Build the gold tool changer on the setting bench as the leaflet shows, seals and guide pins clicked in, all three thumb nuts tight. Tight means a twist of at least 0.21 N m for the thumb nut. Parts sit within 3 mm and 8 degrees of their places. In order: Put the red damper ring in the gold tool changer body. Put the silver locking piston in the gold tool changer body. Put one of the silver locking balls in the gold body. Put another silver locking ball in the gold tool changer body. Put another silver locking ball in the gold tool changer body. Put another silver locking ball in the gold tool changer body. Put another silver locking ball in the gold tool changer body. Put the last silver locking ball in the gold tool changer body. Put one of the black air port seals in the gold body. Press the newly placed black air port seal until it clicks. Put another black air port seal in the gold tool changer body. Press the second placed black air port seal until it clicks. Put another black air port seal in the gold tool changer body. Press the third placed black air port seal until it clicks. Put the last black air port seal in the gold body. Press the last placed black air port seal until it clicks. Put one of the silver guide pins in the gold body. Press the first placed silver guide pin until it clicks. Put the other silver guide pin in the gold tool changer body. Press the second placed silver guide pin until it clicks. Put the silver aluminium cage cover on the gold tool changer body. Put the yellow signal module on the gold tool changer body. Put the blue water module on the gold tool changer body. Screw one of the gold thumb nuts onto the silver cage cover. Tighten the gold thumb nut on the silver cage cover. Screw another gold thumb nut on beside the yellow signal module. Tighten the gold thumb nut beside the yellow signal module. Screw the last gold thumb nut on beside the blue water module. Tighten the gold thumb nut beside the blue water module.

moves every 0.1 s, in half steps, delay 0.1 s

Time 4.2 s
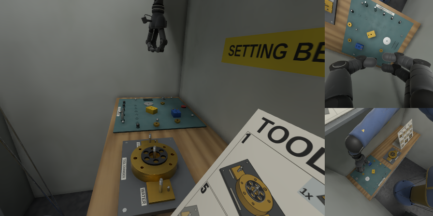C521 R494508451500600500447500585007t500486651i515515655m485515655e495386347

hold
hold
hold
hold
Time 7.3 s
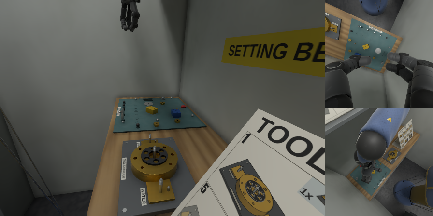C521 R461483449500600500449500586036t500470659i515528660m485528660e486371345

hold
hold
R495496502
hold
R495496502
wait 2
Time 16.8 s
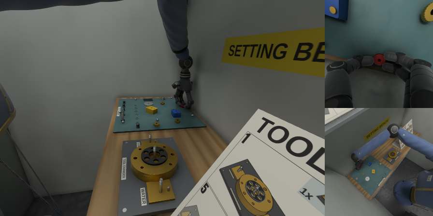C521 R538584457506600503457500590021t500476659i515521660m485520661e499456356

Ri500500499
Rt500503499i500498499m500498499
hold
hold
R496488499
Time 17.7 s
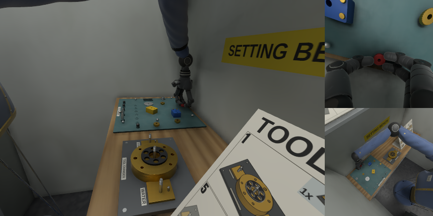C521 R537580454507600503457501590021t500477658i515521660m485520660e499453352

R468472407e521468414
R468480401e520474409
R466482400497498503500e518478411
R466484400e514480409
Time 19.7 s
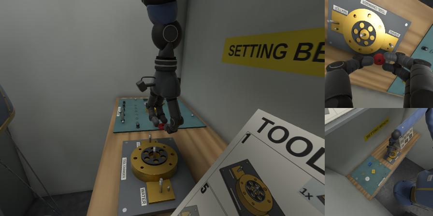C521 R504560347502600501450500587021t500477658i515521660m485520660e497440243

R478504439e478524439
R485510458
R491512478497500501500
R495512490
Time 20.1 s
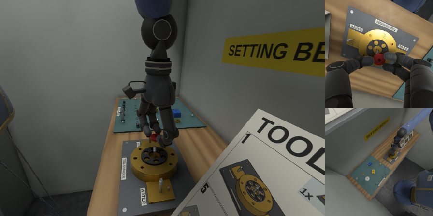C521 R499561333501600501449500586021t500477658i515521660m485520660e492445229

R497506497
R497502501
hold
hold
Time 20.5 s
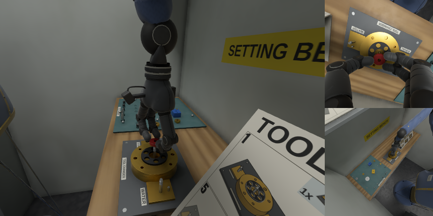C521 R499563331500600500449500586021t500477658i515521660m485520660e492446228

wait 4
R496502501
R496510501
R497514501
R497516501
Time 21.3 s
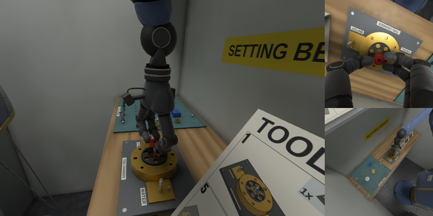C521 R499565331500600500449500586021t500477658i515521660m485520660e493447229

R497520501
R497524501
R497522501
R497516501
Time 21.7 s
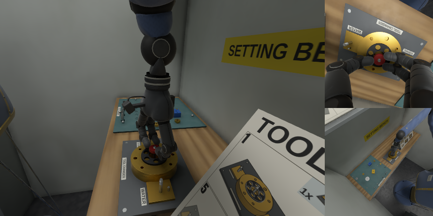C521 R499570331500600500449500586021t500477658i515521660m485520660e494449230

Re501504498
R497500501
hold
hold
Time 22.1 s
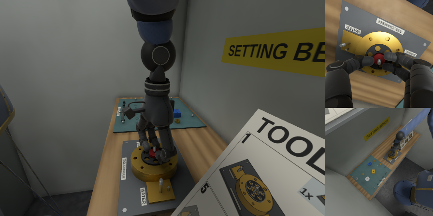C521 R499572331500600500449500586021t500477658i515521660m485519660e495450230

Rt500501500m500499500
Rt500501500i500499500
Rt500499500i500501500m500501500
Rt500497500i500502500m500502500
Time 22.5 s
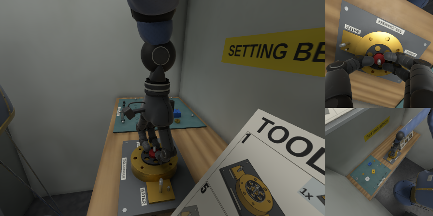C521 R499572331500600500449500586021t500477658i515521660m485519660e495450230

Rt500496500i500503500m500504500
Rt500498500i500503500m500504500
hold
Rm500502500
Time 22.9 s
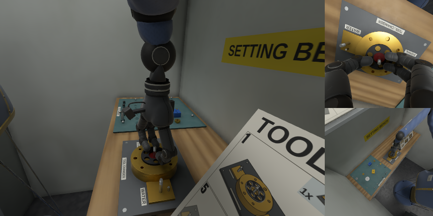C521 R499572331500600500449500586027t500474658i515524660m485523660e495450230

hold
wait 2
R497482503
R497466509500498500500
R498458540500496500500
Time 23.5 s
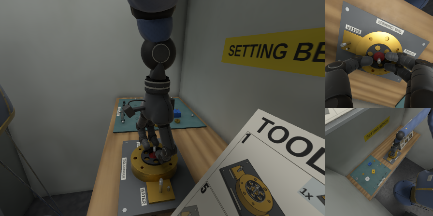C521 R499570332500600500449500586028t500474658i515524660m485524660e495449230

R501456573500492500500e516460566
R503472597498490499500e528458593
R504486606500490500500e530470603
R504498606500490500500e530482603
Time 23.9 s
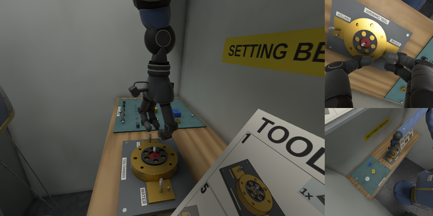C521 R500564348501600499444501583028t500474658i515524660m485524660e498441244

R504502606502488501500e528490604
R503502608502488501500e524494603
R503502608503488499500e520498603
R503504608503488499500e515500599
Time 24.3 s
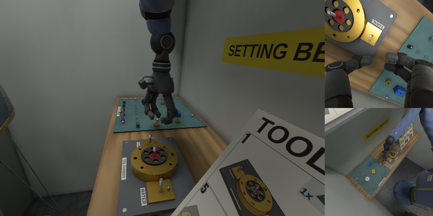C521 R501564372500600499437501578028t500474658i515524660m485524660e504437269

R503504608503490499500
R504502606501490498500
R503502608501488498500
R501504607503488499500e500506598
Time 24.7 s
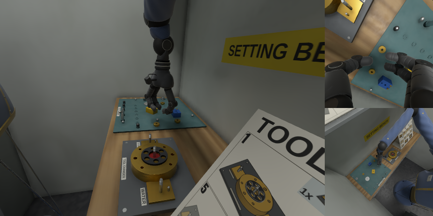C521 R502566395500600499431501572028t500474658i515524660m485524660e506436293

R503502608503490499500e496506599
R504500606503490499500e492510597
R503504608503488499500e490514598
R503502608503488499500e486516597
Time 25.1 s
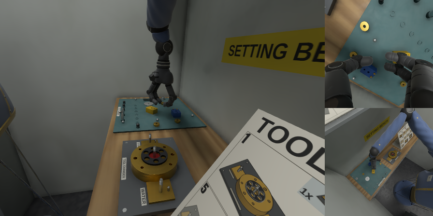C521 R503567419500600499425501566028t500474658i515524660m485524660e504437316

R503502608503488499500e483516600
R503504608501488498500
R503502608501490498500
R504504606503490499500
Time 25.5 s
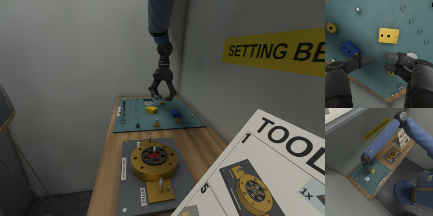C521 R504568443500600499419500559028t500474658i515524660m485524660e500439339

R504504606503488499500e464524600
R504502606501488498500e456522603
R503502608501490498500e451528605
R503504603501490498500
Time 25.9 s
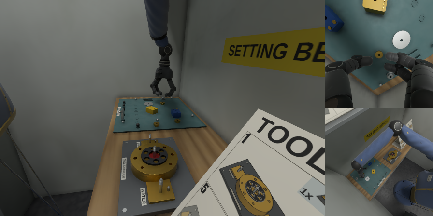C521 R505569466499600499414500552028t500474658i515524660m485524660e491444361

R503508597503490497500
R503510584503492497500
R504516565501494498500
R501518543501494498500
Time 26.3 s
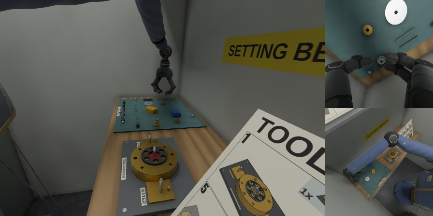C521 R506572486499600499411500546028t500474658i515524660m485524660e480451381

R500520523
R499514508e502532511
R497506501e508528503
Re506522502
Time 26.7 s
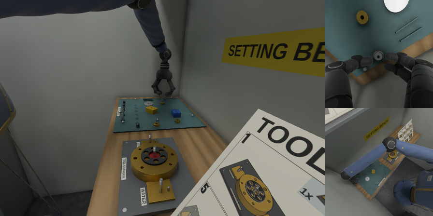C521 R506576491500600499410500544028t500474658i515524660m485524660e476457388

hold
R498498499
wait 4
R499496497
hold
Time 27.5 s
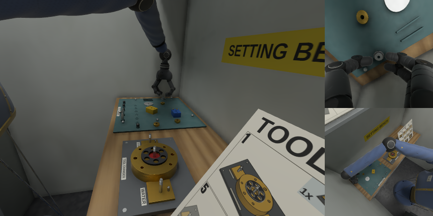C521 R506576491500600500410500544028t500474658i515524660m485524660e478459387

R500498500
hold
hold
R496512499
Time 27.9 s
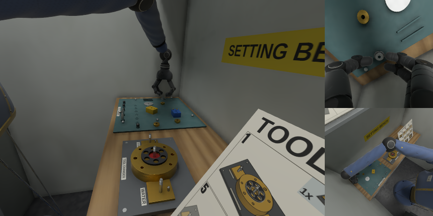C521 R507576491500600500410500544028t500474658i515524660m485524660e478459387

R496526499
R498528499
R498520499
R496510499
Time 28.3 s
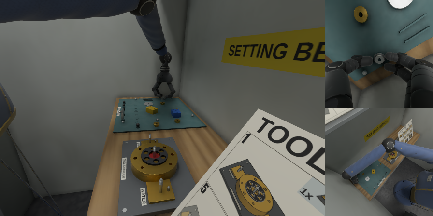C521 R507581491500600500410500544028t500474658i515524660m485524660e478462388

hold
hold
Rt500505500i500496500m500496500
Rt500506500i500495500m500495500
Ri500495500m500495500
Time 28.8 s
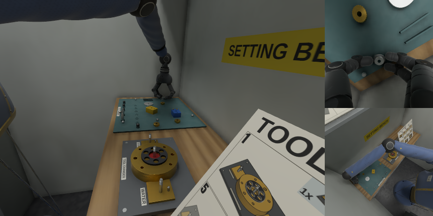C521 R507582491500600500410500544026t500475658i515524660m485524660e479463388

Rt500498500i500495500m500495500
Rt500499499i500499499m500499499
Rt500502498i500498498m500498498
Rt500504498
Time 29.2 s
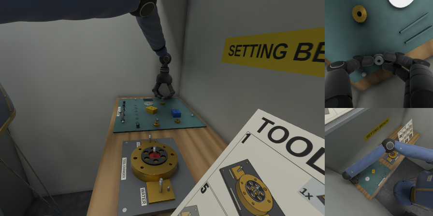C521 R507582491500600500410500544020t500476659i515519660m485519660e479463388

Rm500499499
Rt500504499i500498500m500498500
Rm500497499
Ri500497499
Rt500504498
R498488499
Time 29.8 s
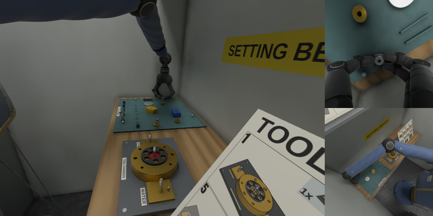C521 R507582491500600500410500544020t500478659i515520660m485520660e479462388

R496474492
R495464466
R494462436
R494466411e550456416
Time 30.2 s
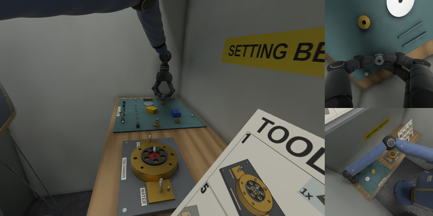C521 R506577486501600500410501544020t500478659i515520660m485520660e481459384

R494474395e551460406
R492480393499502502500e550470403
R491486390e547476402
R492484393
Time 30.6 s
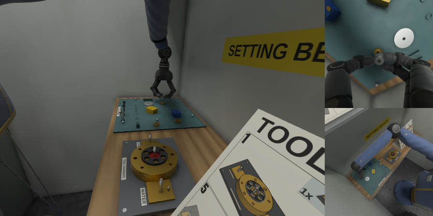C521 R505572464501600501411501545020t500478659i515520660m485520660e492449362

R491486392497502501500
R491484392
R491484392e526480405
R491486392e522482404
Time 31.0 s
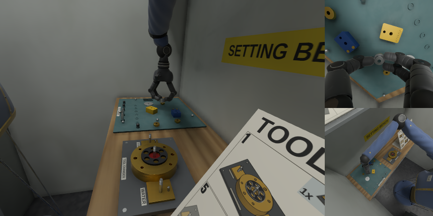C521 R504570440501600500411501546020t500478659i515520660m485520660e501443340

R492486393e521488403
R492486393499502502500e517490402
R492484393e512488398
R490484392497502501500e509492401
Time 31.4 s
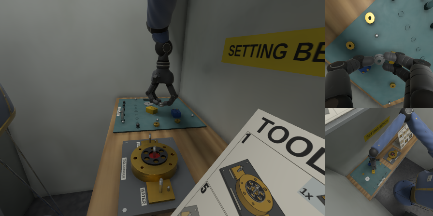C521 R503567416501600501411500546020t500478659i515520660m485520660e505439317

R491486392e506498402
R492484393e501496398
R492486393e497498397
R490484392497502501500e492498393
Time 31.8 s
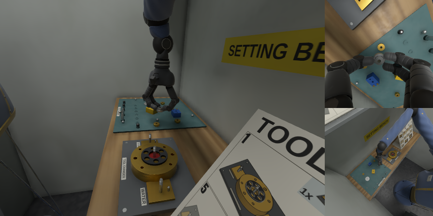C521 R502564392501600500412501547020t500478659i515520660m485520660e506437294

R490486392e489502396
R492484393e485504390
R492484393e481508389
R492484395498502499500e477512389
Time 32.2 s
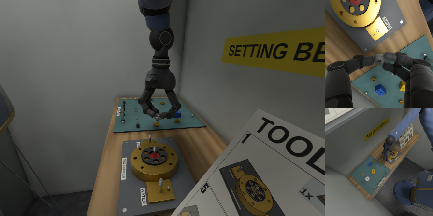C521 R501561369501600500412500548020t500478659i515520660m485520660e504436270

R490486392e471514387
R491488397497502501500e470520391
R493490404e468526397
R495496415e471528411
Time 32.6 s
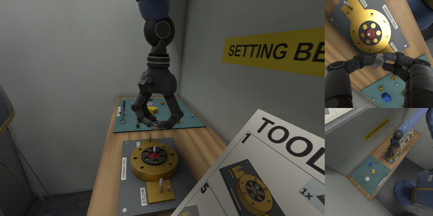C521 R499559345501600501413500549020t500478659i515520660m485520660e497439245

R494504430e475528429
R496510454
R496514475
R497510490
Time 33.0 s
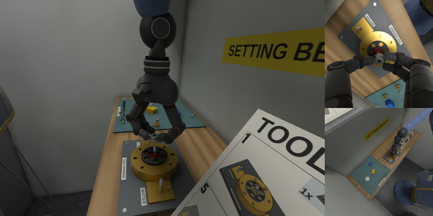C521 R498561332500600500413500549020t500478659i515520660m485520660e492445229

R497506497
hold
R497498501
hold
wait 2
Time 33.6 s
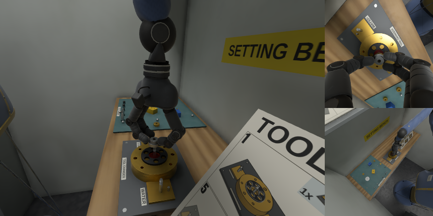C521 R498562331500600500413500549020t500478659i515520660m485520660e492446228

hold
hold
hold
hold
hold
R497496503
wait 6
R498504499
R500510500
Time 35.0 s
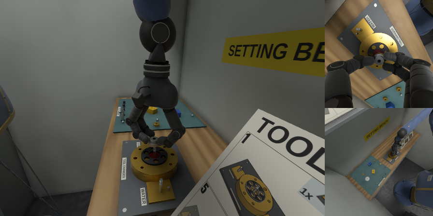C521 R498562331500600500413500549020t500478659i515520660m485520660e492446228

R500516500
R498518499
R497522501
R497526501
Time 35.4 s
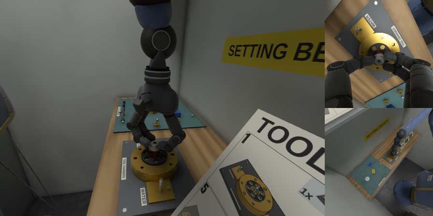C521 R499566331500600499413500549020t500478659i515520660m485520660e493448229

R497524501e505512498
R496518501e503510497
R496508501e502510494
Re500508494
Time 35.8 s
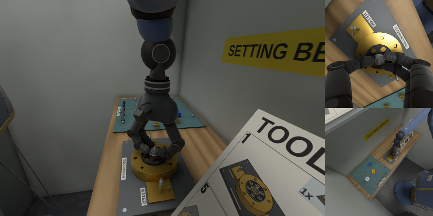C521 R499572331500600499413500549020t500478659i515520660m485520660e495450230

R498498499
hold
Rt500503498m500498499
Rt500501500i500499500m500499500
Rt500499500i500501500m500501500
Rt500497500i500502500m500502500
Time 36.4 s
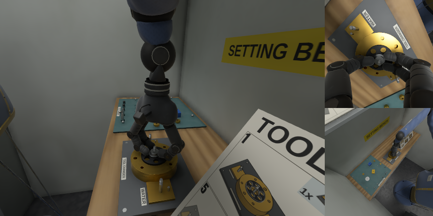C521 R499572331500600500413500549020t500478658i515520660m485520660e495451230

Ri500503500m500503500
Ri500503500
hold
hold
hold
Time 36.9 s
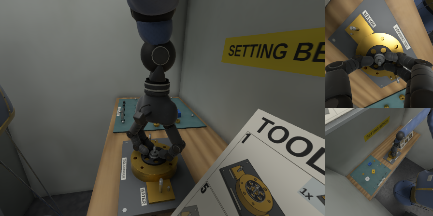C521 R499572331500600500413500549026t500475658i515524660m485524661e495451230

hold
R497482503
R496470511t500504500i500495500m500495500
R497468544500502500500t500503499i500498499m500498499
R499476578t500504500i500497500m500497500e524464573
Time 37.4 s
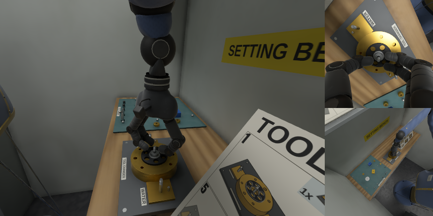C521 R499569333500600500413500549023t500477658i515522660m485522661e495449230

R501488601500502500500t500501499i500499499m500499499e532466599
R502498605500504500500t500502499i500498499m500498499e533480602
R500502604t500499500i500499500m500499500e531488601
R500504604503502499500t500501500i500498500m500498500e529496602
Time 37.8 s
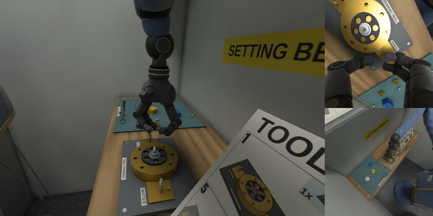C521 R499567355500600499414500551018t500479657i515520659m485520659e501442252

R502504605503504499500t500499501i500500501m500500501e525498601
R501506607t500502500i500499500m500498500e520500603
R499504606503504499500t500500501m500500501
R499504606m500501500
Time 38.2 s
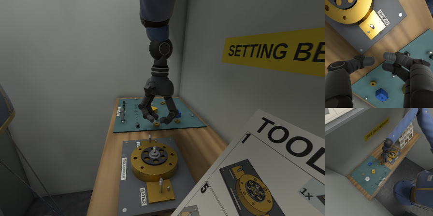C521 R500569378500600499415501553017t500480658i515519660m485519660e506439276

R502506601501502498500m500501500
R502510594501504498500e507512592
R499514583e503512578
R498516563e505518557
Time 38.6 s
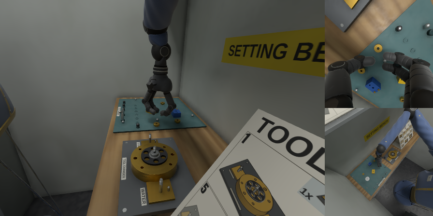C521 R500571400500600499417501555017t500479659i515519660m485519660e508441299

R498518540e506520536
R501518522e505518521
R499514508502502501500e504512506
R497508503e504510499
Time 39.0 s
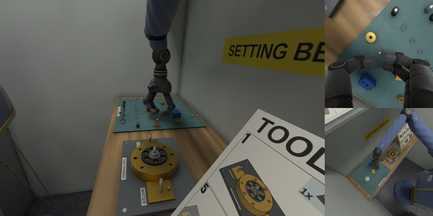C521 R500576407500600499417501555017t500479659i515519660m485519660e508443309

hold
hold
hold
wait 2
R496508499
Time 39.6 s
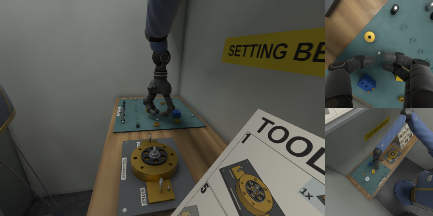C521 R500577408500600500417500556017t500479659i515519660m485519660e509444309

R496520499
R496526499
R497524501
R497520501
